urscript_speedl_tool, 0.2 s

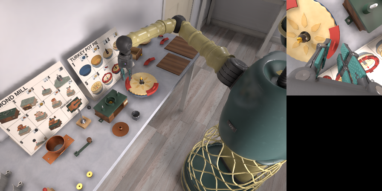R -103 844 900, 0 100 0, -100 0 1, 28. Base. Camera 1822, 0 75 66, 100 0 0

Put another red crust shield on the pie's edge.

speedl(in_tool([-0.078, -0.041, -0.006, 0.00, 0.00, 0.20]), a=5)
rq_move(192)
set_base([0.000, 0.000, 0.00])
